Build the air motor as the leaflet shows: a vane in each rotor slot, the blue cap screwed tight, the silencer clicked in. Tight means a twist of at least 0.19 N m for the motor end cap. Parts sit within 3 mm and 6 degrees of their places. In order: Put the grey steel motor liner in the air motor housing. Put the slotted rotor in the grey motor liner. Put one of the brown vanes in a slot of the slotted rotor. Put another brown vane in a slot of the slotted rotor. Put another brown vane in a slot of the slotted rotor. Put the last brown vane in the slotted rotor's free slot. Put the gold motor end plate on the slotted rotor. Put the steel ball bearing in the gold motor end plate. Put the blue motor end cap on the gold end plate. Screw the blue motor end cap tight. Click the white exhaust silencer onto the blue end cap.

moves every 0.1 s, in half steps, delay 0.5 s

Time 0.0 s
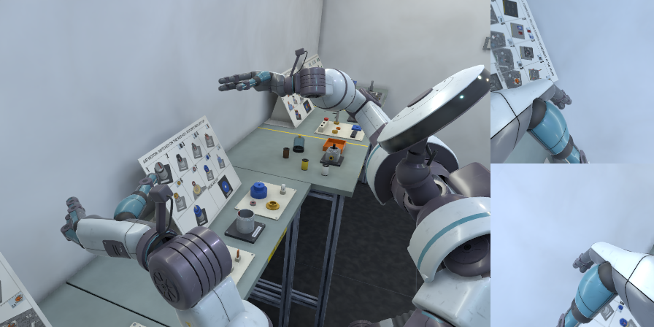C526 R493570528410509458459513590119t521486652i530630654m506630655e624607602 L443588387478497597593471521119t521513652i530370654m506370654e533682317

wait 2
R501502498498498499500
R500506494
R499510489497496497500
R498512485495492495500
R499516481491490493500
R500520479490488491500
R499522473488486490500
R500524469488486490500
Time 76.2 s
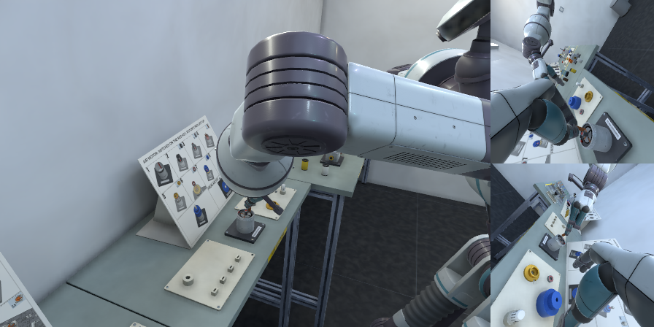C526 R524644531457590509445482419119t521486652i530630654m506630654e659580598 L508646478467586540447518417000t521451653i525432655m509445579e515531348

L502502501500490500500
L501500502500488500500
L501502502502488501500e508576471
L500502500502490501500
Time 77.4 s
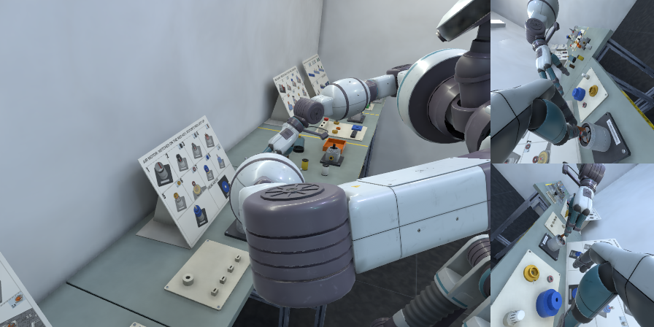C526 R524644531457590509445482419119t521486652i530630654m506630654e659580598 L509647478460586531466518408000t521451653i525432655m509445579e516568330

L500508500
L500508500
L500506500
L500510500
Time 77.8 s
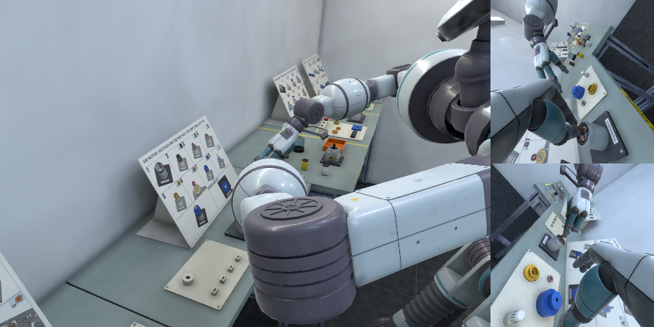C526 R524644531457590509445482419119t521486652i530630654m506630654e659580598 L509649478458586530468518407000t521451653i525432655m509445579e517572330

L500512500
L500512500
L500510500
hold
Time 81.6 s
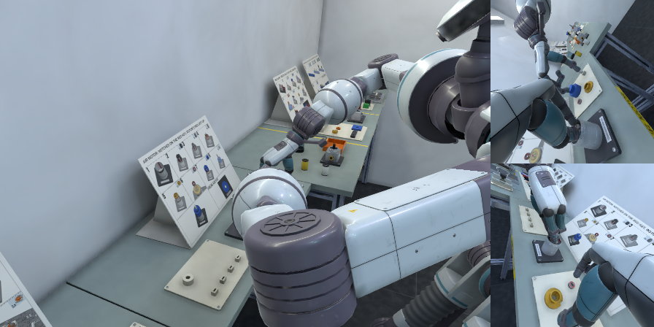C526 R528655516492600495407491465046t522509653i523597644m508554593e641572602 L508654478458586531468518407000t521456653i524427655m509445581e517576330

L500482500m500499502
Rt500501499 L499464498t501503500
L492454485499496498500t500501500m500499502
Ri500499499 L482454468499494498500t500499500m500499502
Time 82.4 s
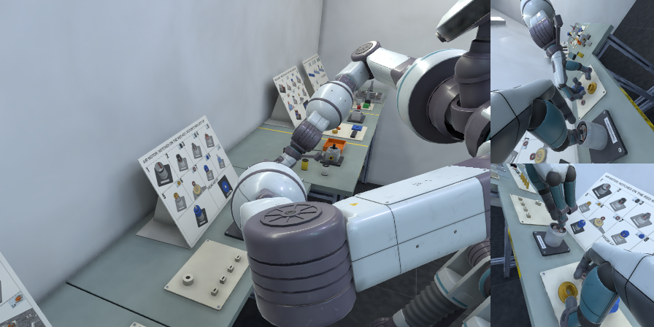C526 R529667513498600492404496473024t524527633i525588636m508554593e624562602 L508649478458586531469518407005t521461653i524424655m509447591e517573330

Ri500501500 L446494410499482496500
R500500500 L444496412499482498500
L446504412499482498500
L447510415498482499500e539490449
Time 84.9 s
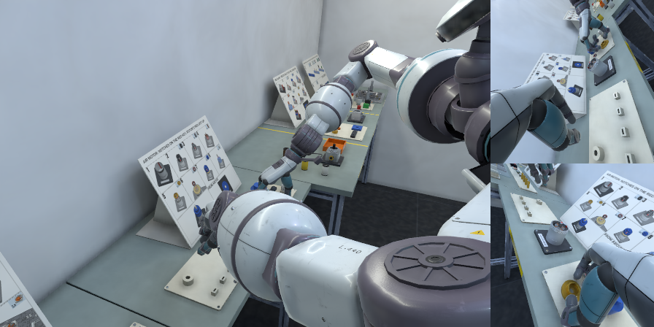C526 R529670513498600491404495473021t524529633i525587635m508554593e622561602 L478646428455588515502518402004t522460653i524424655m508446593e538560296

hold
hold
hold
hold
Rt500501501i500499500
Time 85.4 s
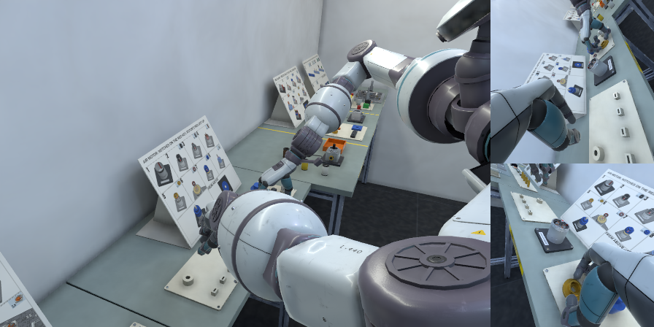C526 R529671513498600491404495473020t524529633i525587635m508554593e620561601 L478646428455588515502518402004t522460653i524424655m508446593e539560296

R498500499t500505500i500495500
hold
Rt500504500i501495500
Ri501495500
Rt500496500i501495500
Rt500500499i500498499m500500499
Rt501507497i501494496m500500497
Rt502515495i502489494m500499496
Rt502515494i502488494m500500496
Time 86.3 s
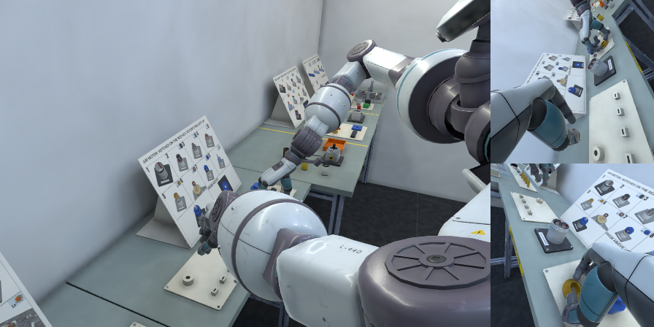C526 R529671513498600491404495473014t524533633i526582635m508554593e620561601 L478646428455588515502518402004t522460653i524424655m508446593e539560296

Rt501515494i502486494m500500496
Rt501511496i502489496m500500496
Rt500507498i501493498m500500496
Rm500500496
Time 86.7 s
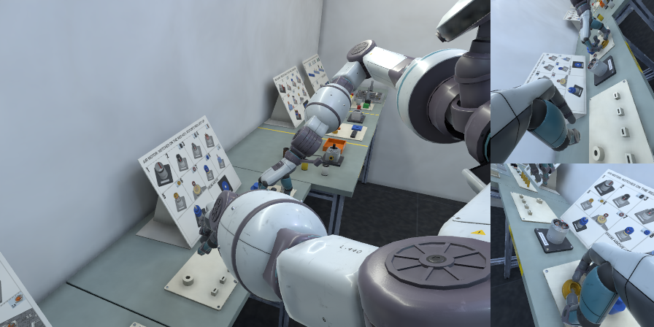C526 R529671513498600491404495473012t524533633i526578634m508554592e620561601 L478646428455588515502518402004t522460653i524424655m508446593e539560295

Ri501492497m500500496
R500500500t501510496i502490496m500500496
R500486500t501512495i502488495
R500466500500498500500t501511495m500501498
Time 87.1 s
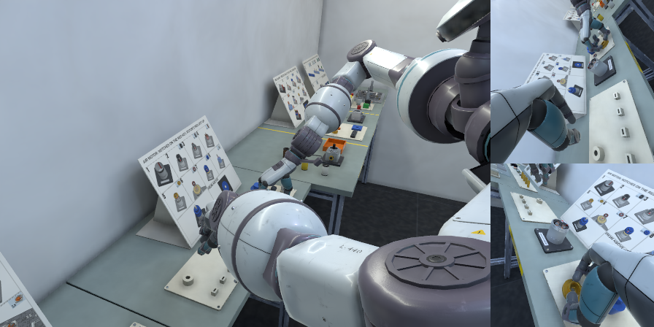C526 R529671513497600491404495473011t525535633i526579635m508554586e620561601 L478646428455588515502518402004t522460653i524424655m508446593e539560296

R495440495500494500500t500507497i501492497m500501498
R492424485500490500500m500502498
R478418467501478498500t501509496i502490495
R465426453501466498500t501511496i502489495
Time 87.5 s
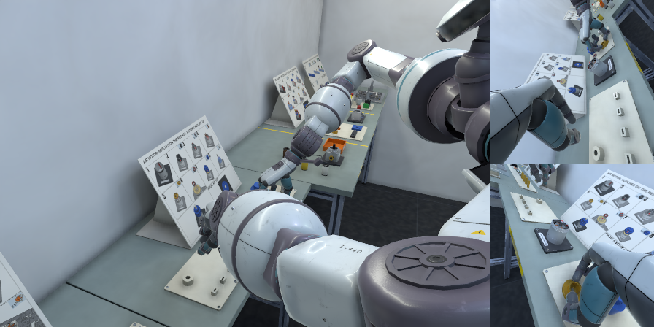C526 R529671513497600491404495473011t524535633i526579635m508554581e620561601 L478646428455588515502518402004t522460653i524424655m508446593e539560295

R454440441502458499500t501512495i502487494e407420484
R450456434501452498500t502515494i503485493m500500501e388420471
R452472428498450499500t502516493i503484492e380428462
R451482430498452499500t501517493i503483492e378434453
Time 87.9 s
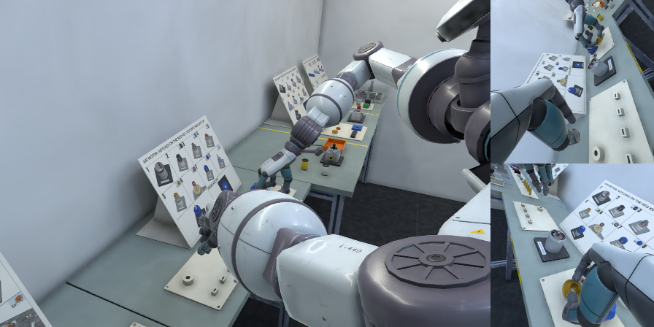C526 R528660511497600491405495469012t524535633i526579636m508555578e626562602 L478646428455588515502518402004t522460653i524424655m508446593e539560296

R454496433498452499500e382450448
R454506435498452499500e391480451
R458514443498458499500e414518466
R466518451496468499500e432536475
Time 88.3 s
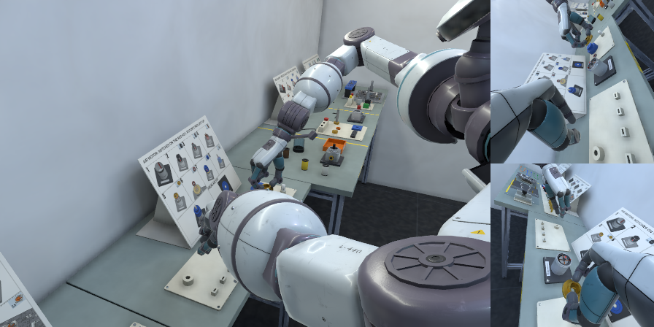C526 R520647500501600492418497443012t524535633i526579636m508556578e609547598 L478646428455588515502517402004t522460653i524424655m508446593e538560296

R481526470496478499500
R492532485498488501500
R495520495
hold
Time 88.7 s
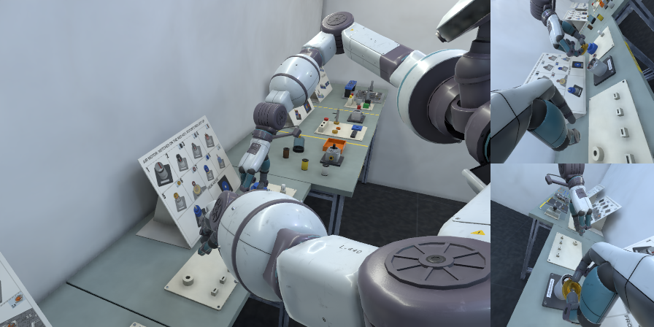C526 R511646486504600493443497418012t524535634i526579636m508556579e585537588 L478647428455588515502517402004t522460653i524424655m508446593e538561296

R502502501500500500500
hold
R500500500
hold
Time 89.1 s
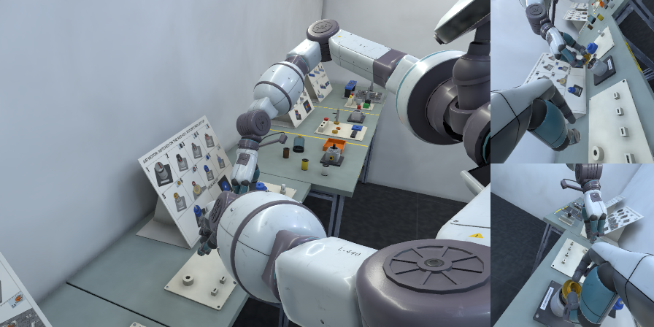C526 R505650479505600493458496409012t524535634i526579636m508556579e574543584 L478646428455588515502518402004t522460653i524424655m508446593e538561295

hold
R500502500499500502500
R499504502501500504500
R499506502
R498508501501500502500
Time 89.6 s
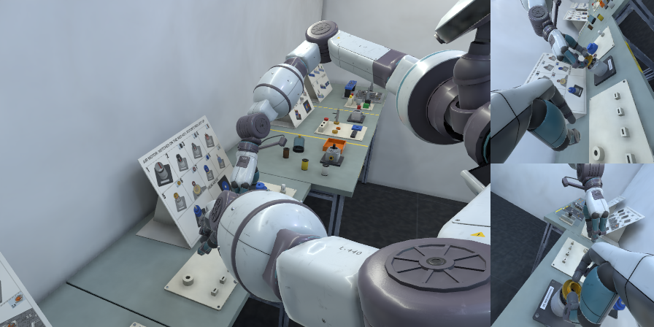C526 R506652478505600493458495409012t524535634i526579636m508556579e573544584 L478646428455588515502518402004t522460653i524424655m508446593e538561295

R499512502
R500512500
R500512500
R500512500
R500512500t503517492
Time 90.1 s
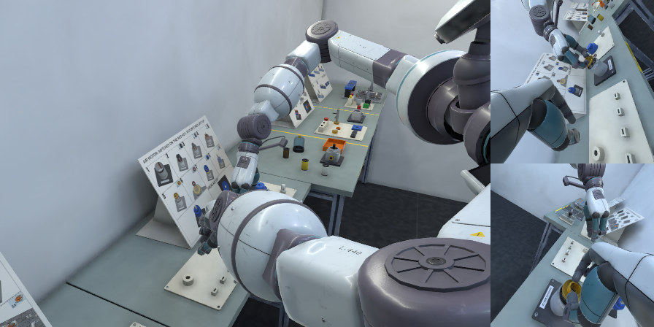C526 R505652479503600493458495409012t524535634i526579636m508556579e573544584 L478646428455588515502518402004t522460653i524424655m508446593e538561295

R500510500
R500498500
hold
hold
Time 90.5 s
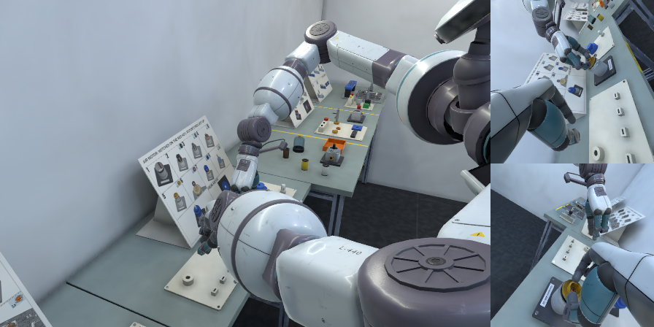C526 R505655479503600493458495409012t524535634i526579636m508556579e572544583 L478646428455588515502517402004t522460653i524424655m508446593e538561295

hold
hold
hold
hold
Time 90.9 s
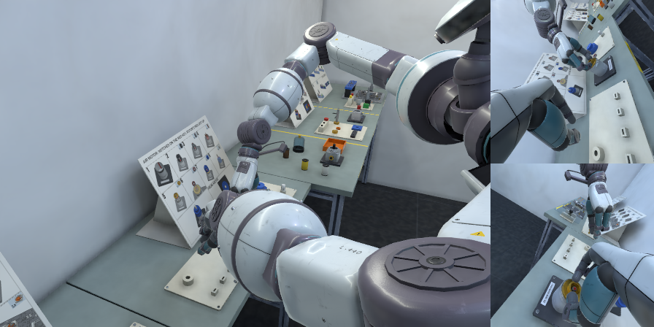C526 R505657479503600493458495409012t524535634i526579636m508556579e572545583 L478646428455588515502517402004t522460653i524424655m508446593e538561295

R500500500500494500500
R500502500500486500500
R502504501500480500500
R502504501500480500500
R502504499500492500500
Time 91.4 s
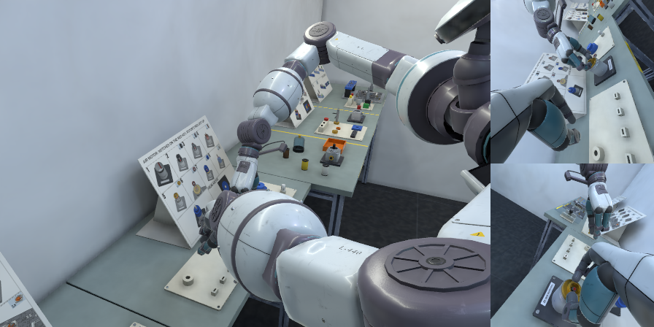C526 R505656479503600493458495409012t525535634i526579636m508556579e572545583 L478646428455588515502518402004t522460653i524424655m508446593e538561295

R502502499500508500500
R502502499500518500500
R502502499500522500500
R501502498500522500500
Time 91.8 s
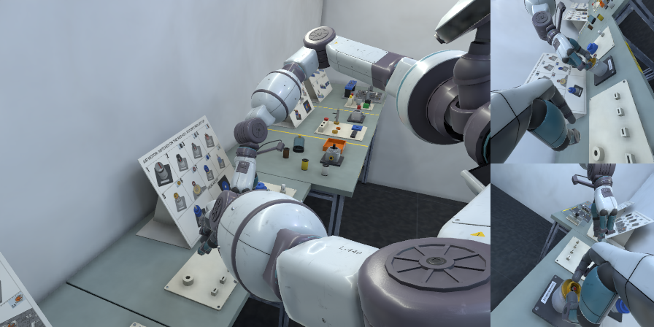C526 R505656479503600494468495405012t525535633i526579636m508556579e572549584 L478646428455588515502517402004t522460653i524424655m508446593e538561295

R500502500500522500500
R500500500500522500500
R501500498500522500500
R501500498500508500500
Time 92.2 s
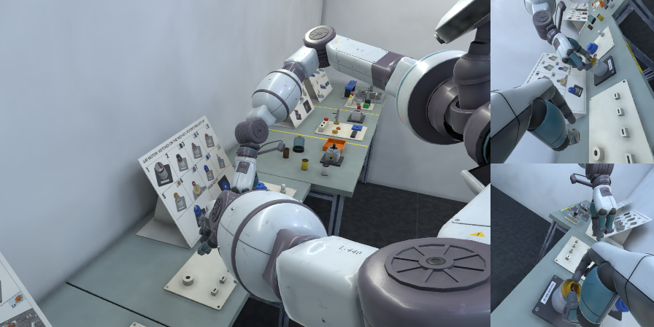C526 R505657479503600493463495407012t524535633i526579636m508556579e572548584 L478646428455588515502518402004t522460653i524424655m508446593e538561295

R501500498500490500500
R502502501500482500500
R502502501500480500500
R501500498500486500500
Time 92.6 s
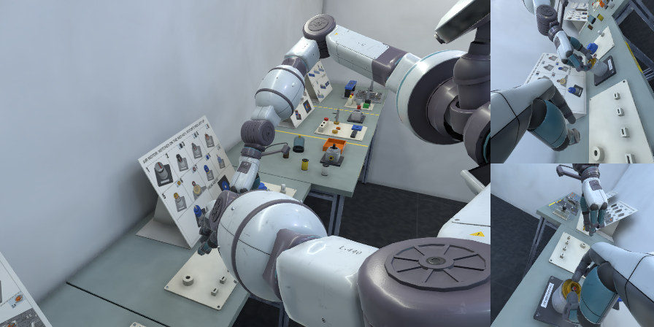C526 R505657479502600493448495414012t524535633i526579636m508556579e570539581 L478646428455588515502517402004t522460653i524424655m508446593e538561295

R501500498500494500500
hold
hold
R500500500t502515494i503485492
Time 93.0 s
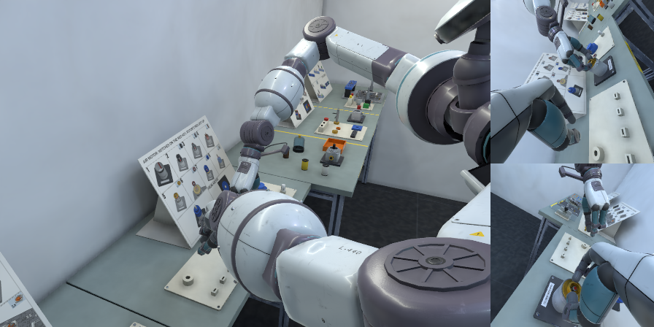C526 R505657479502600493452495412012t524535634i526579636m508556579e570540581 L478646428455588515502517402004t522460653i524424655m508446593e538561295

Rt500506498i501494497
Rt500499500i500500501
Ri500501500
Rt500499500
Rt500499500i500501500
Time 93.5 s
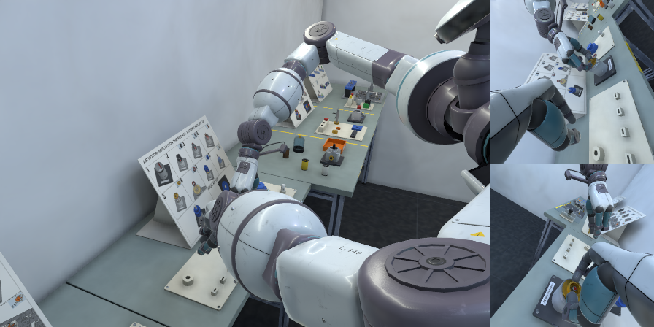C526 R505657479502600493458495409012t524535634i526579636m508556579e571545583 L478646428455588515502518402004t522460653i524424655m508446593e538561295

Rt500497500i499503500
Rt500493500i499508500m500499503
Rt500495500i499507499m500498508
Rt500499500i500504499m500498509
R500498500t500502499i500500499m500499509
R500486500m500500506
R502470501
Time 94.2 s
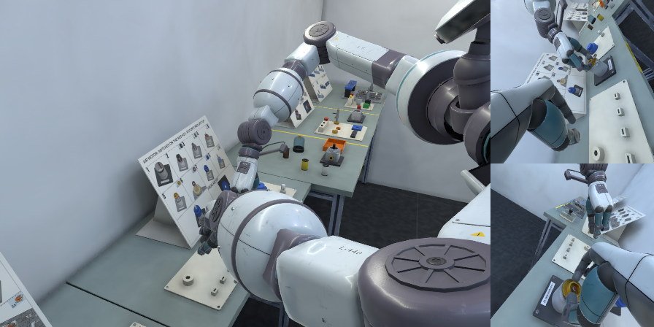C526 R505657479502600493458495409016t524532634i526581636m508556579e571545583 L478646428455588515502518402004t522460653i524424655m508446593e538561295

R504464509500508500500t500501500
R505468520498516499500m500500501
R505480535498526499500
R508492546498536499500
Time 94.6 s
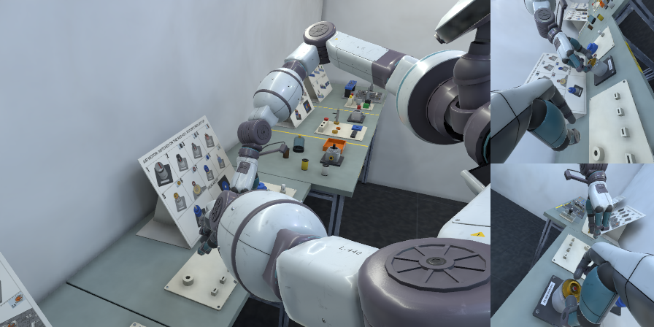C526 R505657479502600493458495409022t524528634i525587635m508554587e571545583 L478646428455588515502518402004t522460653i524424655m508446593e538561295

R509496548496540501500e549470518
R511500549496540501500e568520538
R510506553496540499500
R509510557494544498500
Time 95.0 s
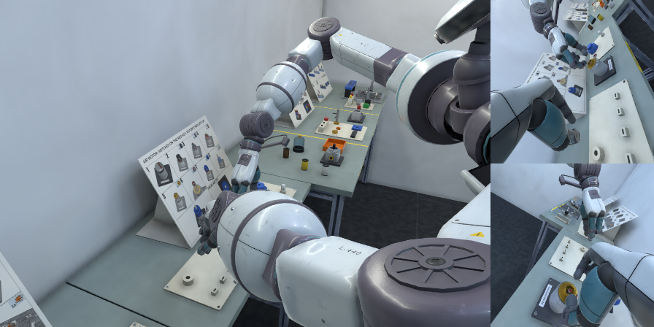C526 R505650481502600493453494412020t524530633i525587635m508554592e576540585 L478646428455588515502518402004t522460653i524424655m508446593e538560295

R511518563494550498500
R514526570492556498500
R513536572492558498500
R513546566492552498500
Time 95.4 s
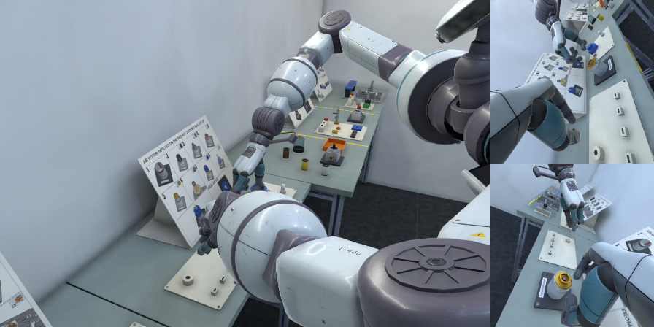C526 R507649490500599489431492428020t524530633i525587635m508554593e587537589 L478646428455588515502518402004t522460653i524424655m508446593e539560295

R510556555494542498500
R506558539497530497500e504516501
R503552519499516498500e482500497
R500538506500506500500e478498496
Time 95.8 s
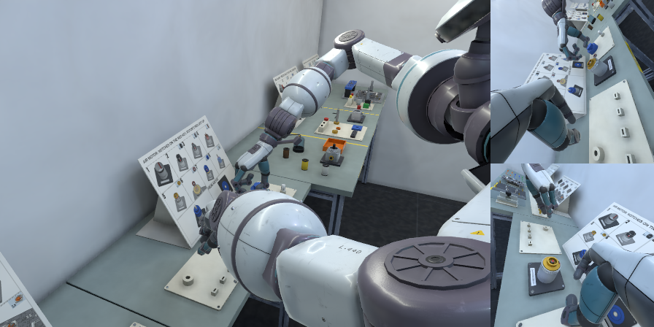C526 R509653503497599485410491457020t524530633i525587635m508554593e606554599 L478646428455588515502518402004t522460653i524424655m508446593e539560295

R502520501
hold
hold
hold
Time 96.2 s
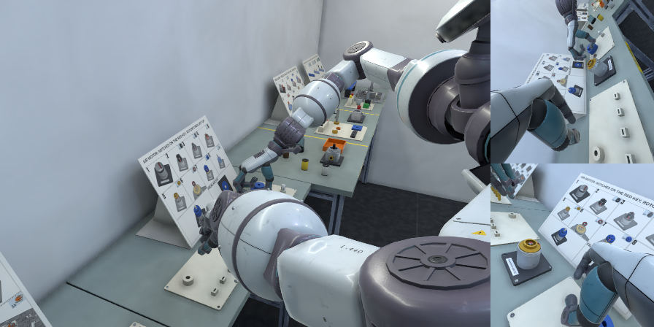C526 R511663515494598481401492488020t524530633i525586635m508554593e615562601 L478646428455588515502518402004t522460653i524424655m508446593e538560295

hold
R496508499i500499500
R497516497t500501500
R499518498t500505499i501495499m500500498e480492497
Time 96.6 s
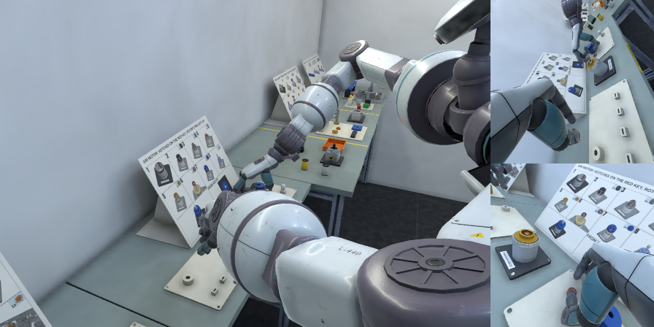C526 R511668515494598481401492490020t524530633i525586635m508554593e612562600 L478646428455588515502518402004t522460653i524424655m508446593e538561295

R500516500t500501500i500499500m500500501e481494495
R499508502t500504499i500496499m500500499e490496497
R502506501t500499501i500501501m500500501
hold
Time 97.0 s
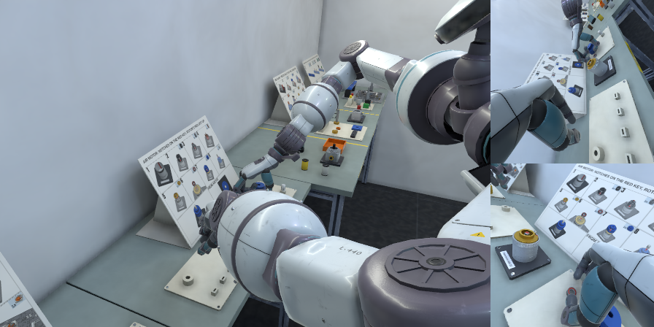C526 R511669515494598481401492490019t524530633i525586635m508554593e611562600 L478646428455588515502518402004t522460653i524424655m508446593e538561295

hold
Rt500501500i500498500
Rt500505500i500495500
hold
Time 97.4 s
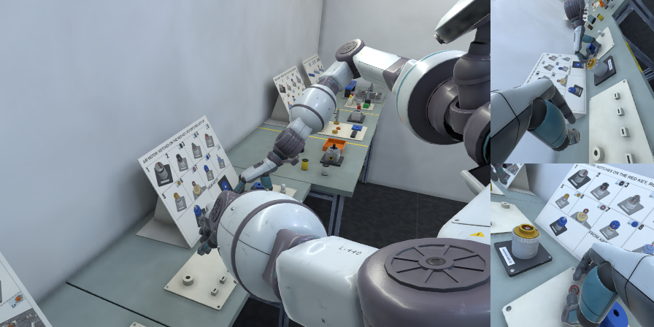C526 R511672515494598481401492490015t524533633i526583635m508554592e608561599 L478647428455588515502517402004t522460653i524424655m508446593e538561295

Ri501495500
Rt500502500i501495500
Ri501495500
Rt500502500i501495500
Rt499503500i500495500
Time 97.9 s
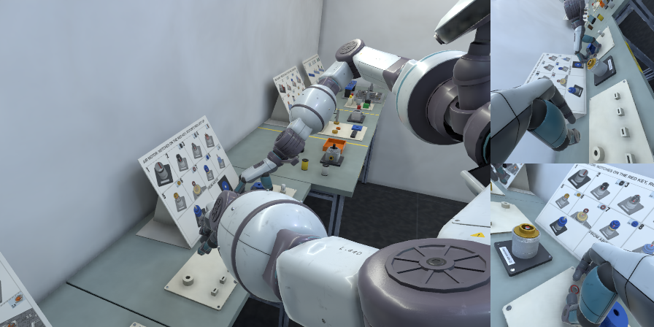C526 R511672515494598481401492490013t524534633i526582635m508554593e608561599 L478646428455588515502518402004t522460653i524424655m508446593e538561295

Rt500501499i500498499
Rt501506497i501494496m500500497
Rt501511494i502489493m500499496
Rt501512494m500500496
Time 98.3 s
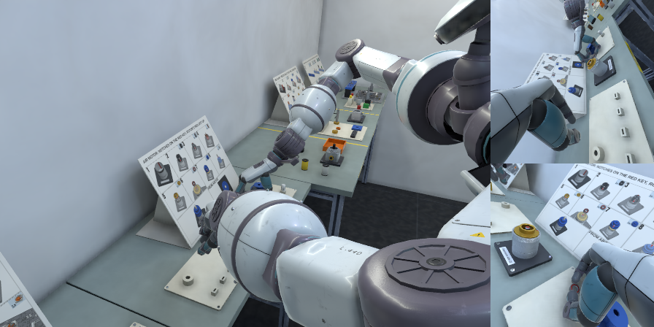C526 R511672515494598481401492490006t524538633i527575636m508554593e608561599 L478646428455588515502518402004t522460653i524424655m508446593e538561295

Rt501514494i502487493m500500496
Rt501510496i502490496m500500496
Rt501507497i501493497m500500496
Rm500500496
Rm500500496
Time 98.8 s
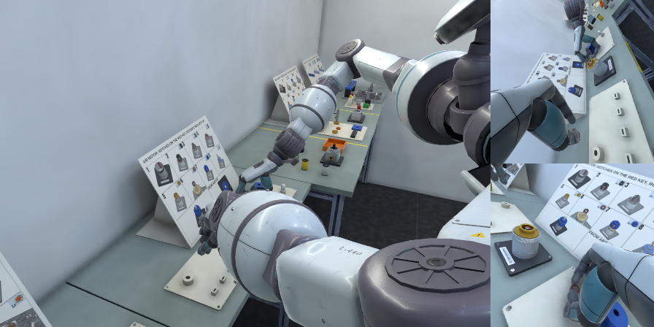C526 R511672515494598481401492490006t524538633i527574636m508554590e608561599 L478646428455588515502518402004t522460653i524424655m508446593e538561295

R500498500m500500496
R500482500
R499464498m500501498
R498440491
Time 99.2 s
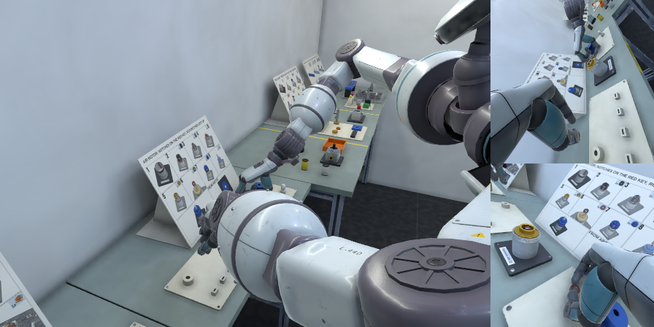C526 R511672515494598481401492490006t524538633i527574636m509554586e608561599 L478646428455588515502518402004t522460653i524424655m508446593e538561295

R497426482
R492420460m500501499
R488428440t501509497i501492496
R484444423t501507497i501493496
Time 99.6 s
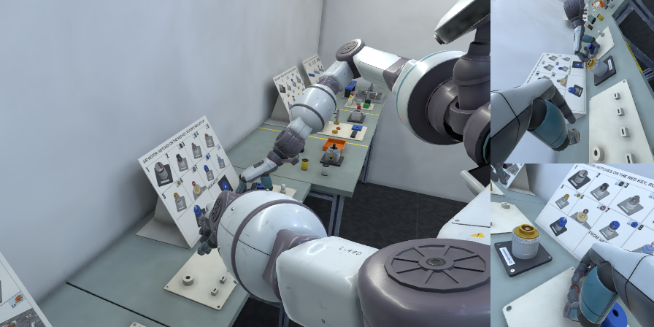C526 R511671515494598481401492490006t524538634i527574636m509554580e609560600 L478646428455588515502518402004t522460653i524424655m508446593e538561295

R482462410t501509497i501491496
R481480403t501510496i502490495
R481492405t501511495i502489494e393482458 Le499500502
R485508419t502513495i503488494
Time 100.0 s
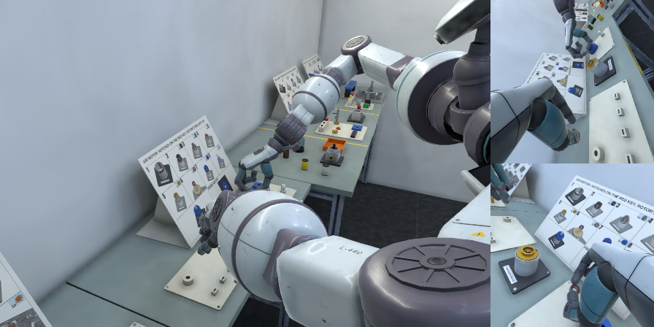C526 R510656511493598481401491490006t524538633i527574636m509555579e611556600 L478646428455588515502518402004t522460653i524424655m508446593e538561295

R489520437t502514494i503487493
R494528461i502487493
R497528482t502512495i501489494
R499518496
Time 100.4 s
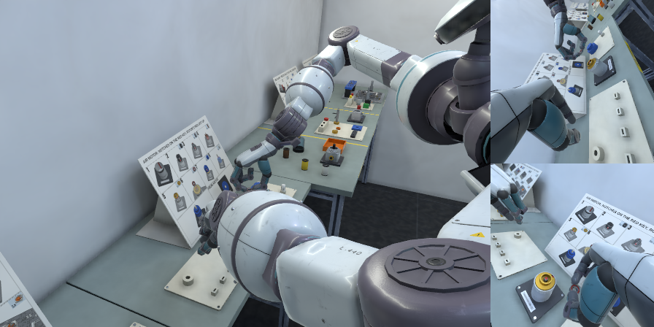C526 R507648496494598481401492490006t524538634i527574636m509556578e594547594 L478646428455588515502517402004t522460653i524424655m508446593e538561295

hold
Rt501508496i501492496
hold
hold
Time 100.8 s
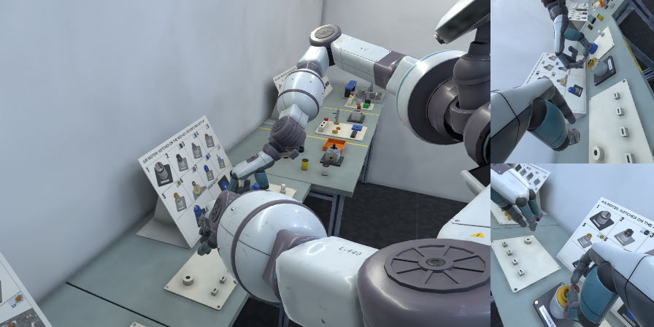C526 R505651479494598482401493490006t524538634i528574636m509556578e577548587 L478646428455588515502517402004t522460653i524424655m508446593e538561295

hold
R500504500
R501508498
R501510498502500501500
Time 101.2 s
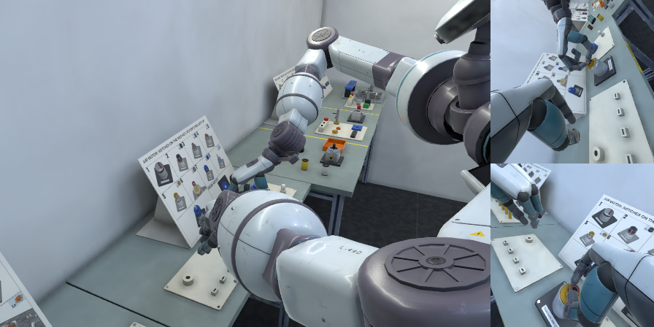C526 R504653479494598481401492490006t524538634i527574636m509556578e575549586 L478646428455588515502517402004t522460653i524424655m508446593e538561295

R500508500
R500508500
R500500500t502510496i502491496
Ri502491495
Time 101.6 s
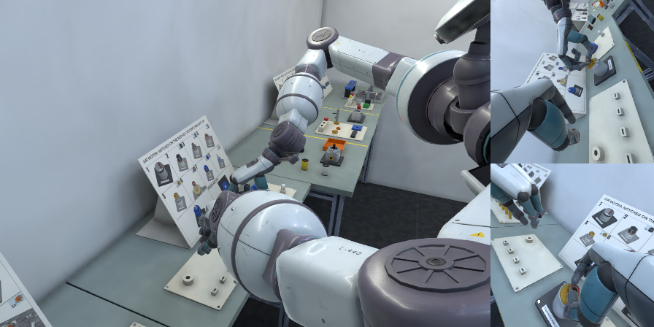C526 R504653479494598481401492490007t524538634i527574636m509556578e575550586 L478646428455588515502518402004t522460653i524424655m508446593e538561295

hold
hold
hold
hold
